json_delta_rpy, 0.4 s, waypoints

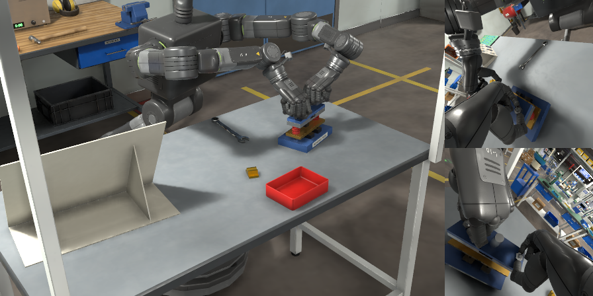R 562 -66 100, 0 0 -100, 100 -3 0, 6, tips 18 32 106, 18 62 108, 6 43 74, -10 40 66, -21 39 59. L 565 61 99, 0 2 -100, 53 85 1, 7, tips 17 -31 107, 18 -62 108, 6 -43 74, -10 -40 66, -22 -39 60. Base. Camera 1408 -1533 909, -54 69 -47, 80 60 -4

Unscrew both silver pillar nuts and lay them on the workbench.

{"right": {"position": {"x": 2.1, "y": 2.3, "z": -0.8}, "rotation": {"roll": 0.4, "pitch": -0.1, "yaw": 43.7}, "grip": 0.00, "thumb": {"thumb_x": 1.0, "thumb_y": 13.2, "thumb_z": -6.7}, "index": {"index_x": 3.6, "index_y": -16.0, "index_z": -8.7}, "middle": {"middle_x": 0.0, "middle_y": 0.0, "middle_z": -4.2}, "ring": {"ring_x": 0.0, "ring_y": 0.0, "ring_z": -4.1}, "little": {"little_x": 1.0, "little_y": 0.1, "little_z": -3.2}}, "left": {"position": {"x": 0.7, "y": 1.8, "z": -0.4}, "rotation": {"roll": -0.8, "pitch": -0.1, "yaw": 43.9}, "grip": 0.00, "thumb": {"thumb_x": 1.9, "thumb_y": -13.7, "thumb_z": -7.0}, "index": {"index_x": 3.0, "index_y": 14.0, "index_z": -8.2}, "middle": {"middle_x": 0.0, "middle_y": -0.1, "middle_z": -4.9}, "ring": {"ring_x": 0.1, "ring_y": 0.1, "ring_z": -5.0}, "little": {"little_x": 1.5, "little_y": 0.0, "little_z": -4.4}}}
